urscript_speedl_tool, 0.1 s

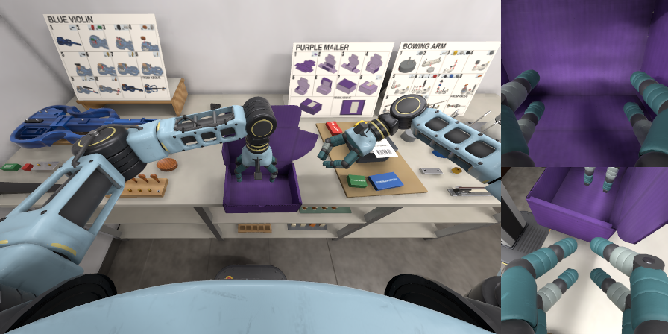R 235 415 317, -73 66 -18, -33 -12 94, 12, tips 19 -14 131, 19 13 131, -19 14 132, -19 -15 131. L 16 455 290, -1 100 -1, -100 -1 0, 87, tips 18 52 131, 19 -51 131, -19 -52 131, -19 51 131. Base. Head 0 55. Camera 540, 0 82 57, 100 0 0

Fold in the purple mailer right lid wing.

speedl(in_tool([-0.033, 0.231, -0.042, -0.37, 0.41, 0.96]), a=5) # right
rq_move(250) # right
set_thumb([0.000, 0.015, 0.000]) # right
set_index([0.000, -0.016, 0.000]) # right
set_middle([0.000, -0.016, 0.000]) # right
set_ring([0.000, 0.013, 0.000]) # right
speedl(in_tool([0.009, 0.001, 0.165, 0.00, 0.00, 0.00]), a=5) # left
rq_move(50) # left
set_thumb([0.000, 0.000, 0.000]) # left
set_index([0.000, 0.000, 0.000]) # left
set_middle([0.000, 0.000, 0.000]) # left
set_ring([0.000, 0.000, 0.000]) # left
set_base([0.000, 0.000, 0.00])
set_head([0.00, 0.00])
